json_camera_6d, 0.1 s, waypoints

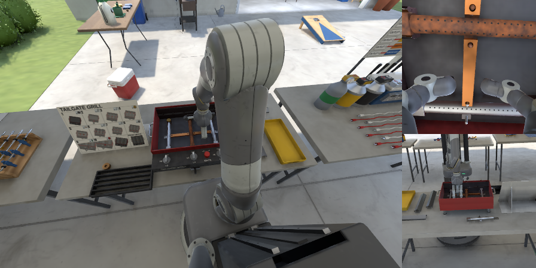R 9 -18 831, 0 58 82, -13 -81 57, 32, tips 0 -29 158, 30 122 159, 0 26 160, -30 125 156. Base. Head -15 55. Camera 774, 0 -57 -82
{"arm": {"position": [0.009, -0.018, 0.831], "rotation": [-0.992, 0.104, -0.077, -0.130, -0.810, 0.572], "gripper": 0.032, "thumb": [0.000, -0.029, 0.158], "index": [0.030, 0.122, 0.159], "middle": [0.000, 0.026, 0.160], "ring": [-0.030, 0.125, 0.156]}, "base": [0.000, 0.000, 0.000], "head": [-0.263, 0.960]}

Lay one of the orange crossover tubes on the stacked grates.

{"arm": {"position": [0.007, -0.016, 0.834], "rotation": [-0.991, 0.112, -0.075, -0.135, -0.816, 0.562], "gripper": 0.029, "thumb": [0.000, -0.027, 0.157], "index": [0.030, 0.124, 0.158], "middle": [0.000, 0.022, 0.159], "ring": [-0.030, 0.123, 0.158]}, "base": [0.001, 0.000, 0.000], "head": [-0.265, 0.959]}
